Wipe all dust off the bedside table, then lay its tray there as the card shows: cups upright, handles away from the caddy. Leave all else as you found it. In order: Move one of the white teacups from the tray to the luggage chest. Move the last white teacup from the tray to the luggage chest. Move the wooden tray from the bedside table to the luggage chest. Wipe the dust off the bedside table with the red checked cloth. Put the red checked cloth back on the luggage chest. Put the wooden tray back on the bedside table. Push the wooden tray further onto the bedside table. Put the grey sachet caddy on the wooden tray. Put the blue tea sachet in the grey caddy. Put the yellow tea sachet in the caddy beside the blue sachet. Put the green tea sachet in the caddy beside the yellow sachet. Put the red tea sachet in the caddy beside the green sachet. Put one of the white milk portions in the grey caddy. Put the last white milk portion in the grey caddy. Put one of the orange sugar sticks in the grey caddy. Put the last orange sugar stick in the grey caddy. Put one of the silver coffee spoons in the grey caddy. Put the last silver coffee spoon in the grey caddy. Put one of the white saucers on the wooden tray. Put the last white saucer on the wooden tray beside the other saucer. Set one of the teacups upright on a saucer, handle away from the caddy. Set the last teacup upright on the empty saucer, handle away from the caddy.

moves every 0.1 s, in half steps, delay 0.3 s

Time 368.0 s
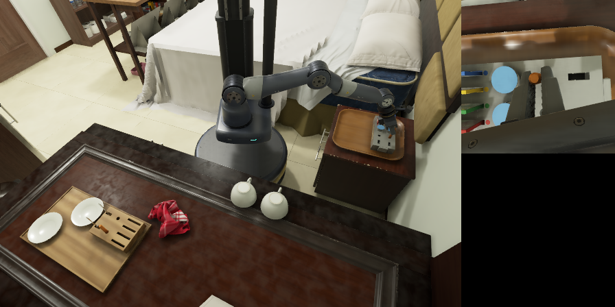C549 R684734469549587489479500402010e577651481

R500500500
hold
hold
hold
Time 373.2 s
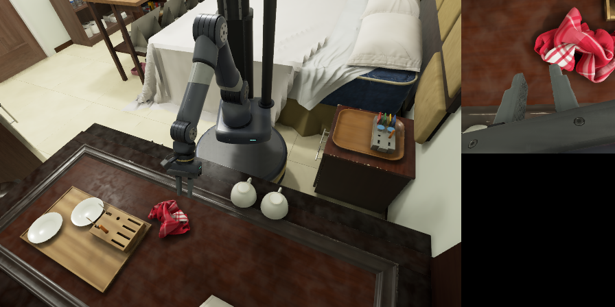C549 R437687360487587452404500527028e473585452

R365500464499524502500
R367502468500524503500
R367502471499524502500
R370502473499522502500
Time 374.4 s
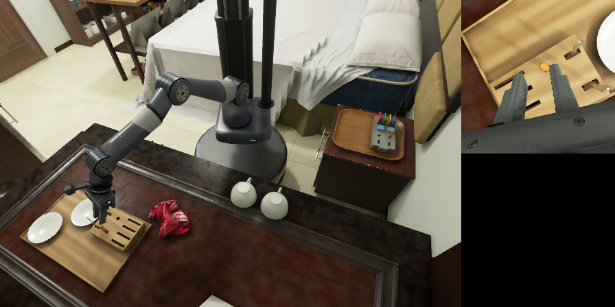C549 R366694343468587462424500565028e437621428

hold
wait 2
R504498501
hold
hold
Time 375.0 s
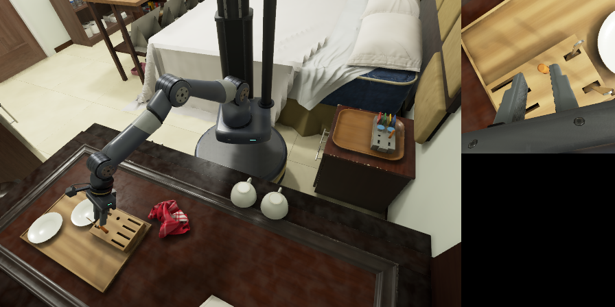C549 R365695343468587462424500565028e437622428

hold
R491510498
R484524495
R485538496
R491542498
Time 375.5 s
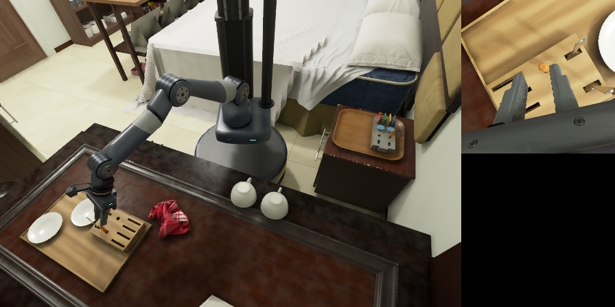C549 R366695343468587462424500565028e437622428

R496540499
R500532500
R502520501
R502508501500500500480
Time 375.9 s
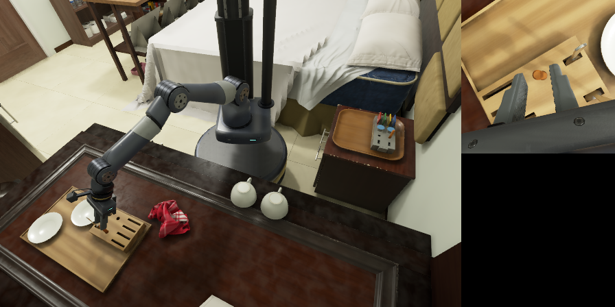C549 R363703342468587462424500565028e434628426

R502502501
hold
hold
hold
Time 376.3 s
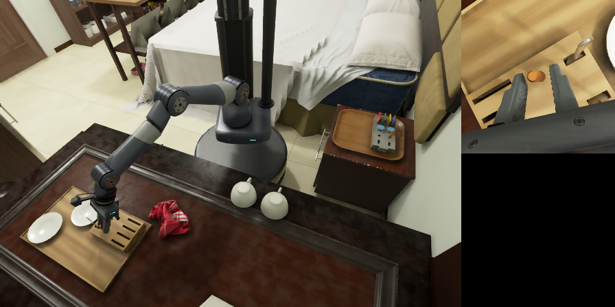C549 R363708342468587462424500565028e434630425

hold
R499496502500500500497
R500482503
R499464504
R500446503
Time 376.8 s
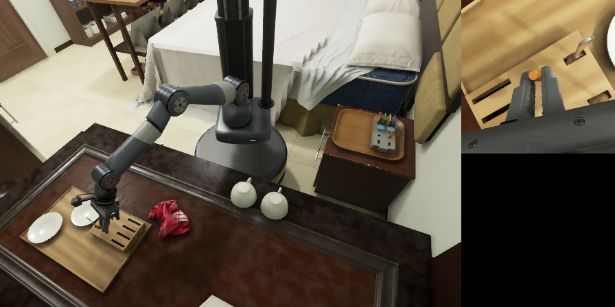C549 R363708342468587462424500565010e434630425

R502440504
R505446504
R505460504
R503478502
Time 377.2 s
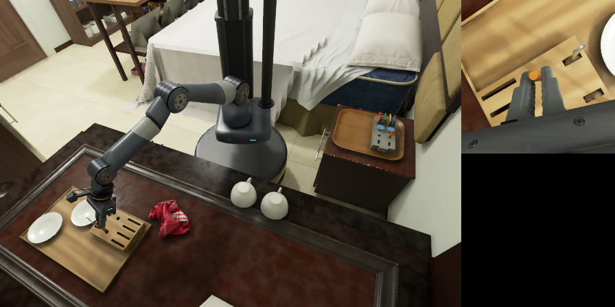C549 R363699342468587462424500565010e435626427

hold
hold
hold
R516490505499498502500
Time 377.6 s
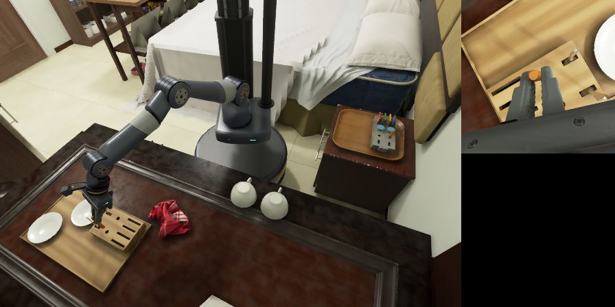C549 R363693343468587462424500565010e436624428

R537480508499494502500
R560468510500490500500
R578464513501486498500
R597456520500482500500
R615454526500480500500
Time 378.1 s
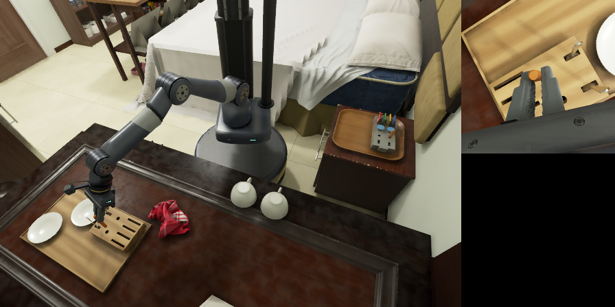C549 R367692343468586461423500564010e438619429

R624452531500478500500
R629456534501476498500
R631460535501476498500
R631464535500476500500
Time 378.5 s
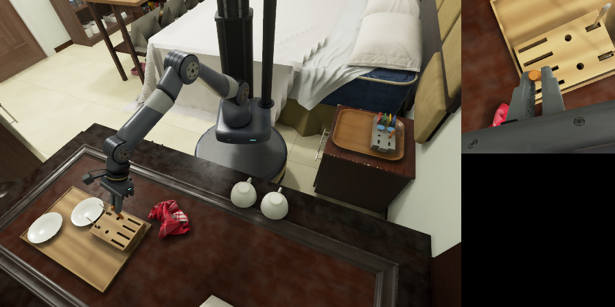C549 R387683348473586457416500554010e450603436

R626468535500476500500
R625472536501476498500
R627478537501476498500
R630484540501476498500
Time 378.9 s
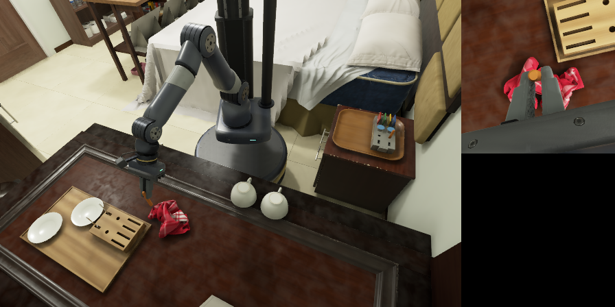C549 R415675355481586453407500538010e465589449

R632486541501476498500
R630486543501476498500
R630490543501474498500
R630496543501474498500
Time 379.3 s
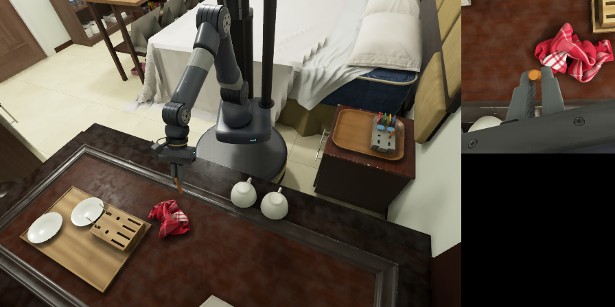C549 R442670364489586451402499521010e477581462

R632502544501474498500
R630504547501474498500
R625506546501476498500
R625508546501476498500
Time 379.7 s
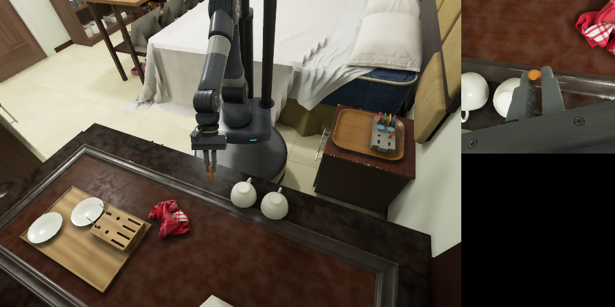C549 R470668373498586450400499503010e486577476

R630510547501474498500
R630510547500474497500
R630512550500476497500
R629516551501476498500
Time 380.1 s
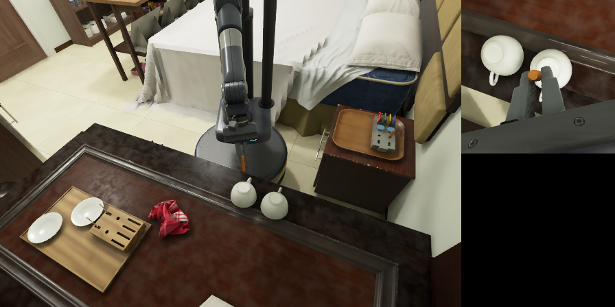C549 R498670384507587451401499485010e488577486

R626520549501474498500
R624524548501474498500
R622528554501476498500
R623530559501476498500
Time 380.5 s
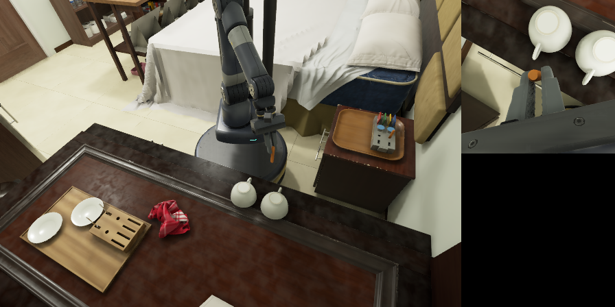C549 R528673397517587453406499465010e488577488

R623530559501476498500
R625532556501474498500
R622532554500474497500
R621534555501476498500
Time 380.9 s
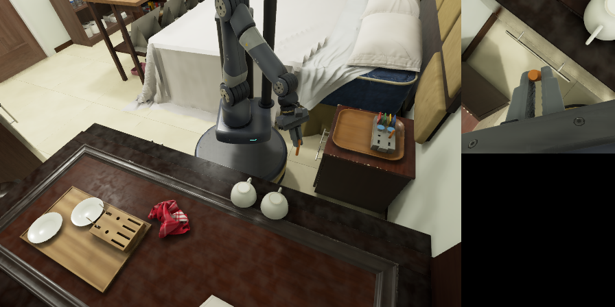C549 R551679407524587456413499451010e492577483

R622536557501476498500
R620538557501476498500
R617536557501476498500
R617534560501476498500
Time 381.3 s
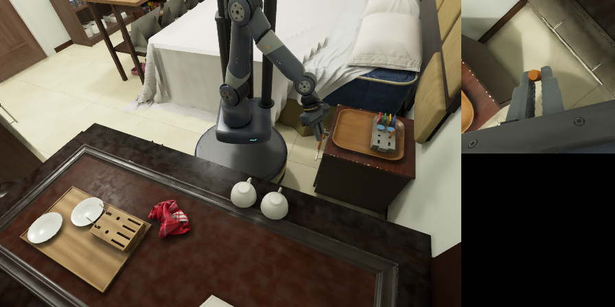C549 R576686420531587461423499436010e505579477

R615536563500476497500
R617540567500476497500
R612540567501476498500
R611540565500476500500
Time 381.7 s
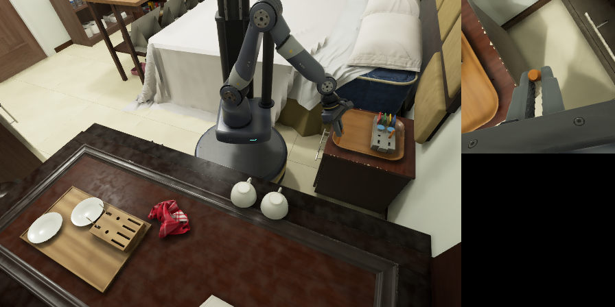C549 R601693432537587468435500424010e522584474

R612540567500476500500
R614542568501476498500
R612540567501476498500
R610538567501476498500
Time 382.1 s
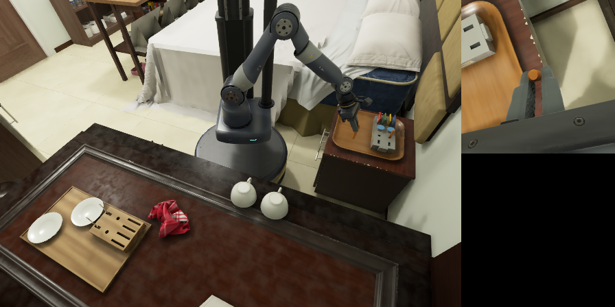C549 R625702447543587474450499414010e539593476

R608536566501478498500
R603538562501480498500
R586544555500482497500
R562548541500486497500
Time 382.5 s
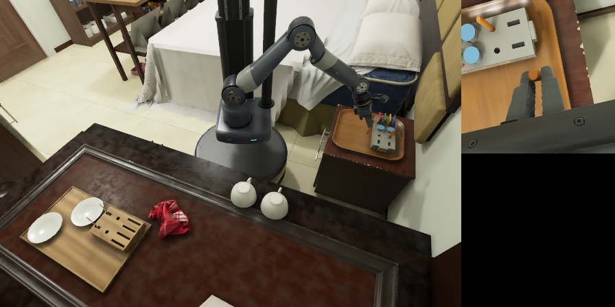C549 R649711462546587483466500406010e556607480

R536546522
R512536507
R503520500501498498500
hold
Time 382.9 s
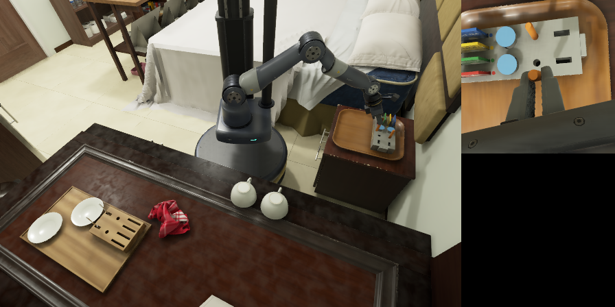C549 R667720474548587489478500402010e567623484

R500500500500500500500
hold
hold
R498498499
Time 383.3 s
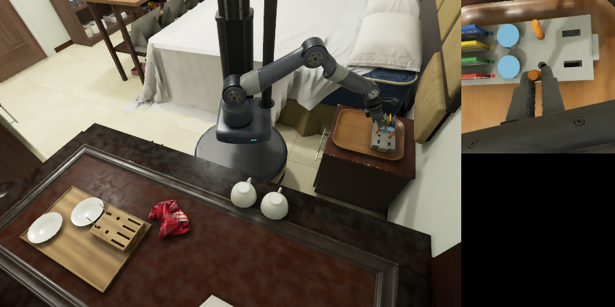C549 R669725475549587490479500402010e569627484

hold
R497498498
hold
hold
hold
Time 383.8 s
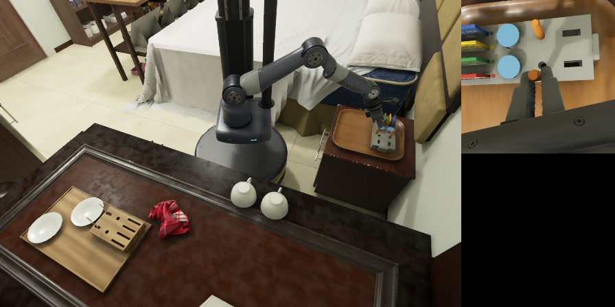C549 R669725475549587490479500402010e570627484

R507500498500500503500
R516500495502500504500
R520502493501500506500
R518502496501500506500
R511502498
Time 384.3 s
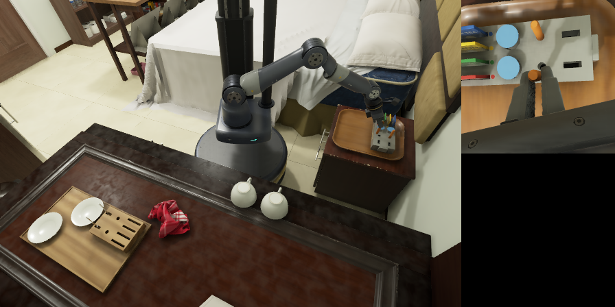C549 R670726474548587490479500402010e570628484

R503502500
R500506500
R500510500
R500512500
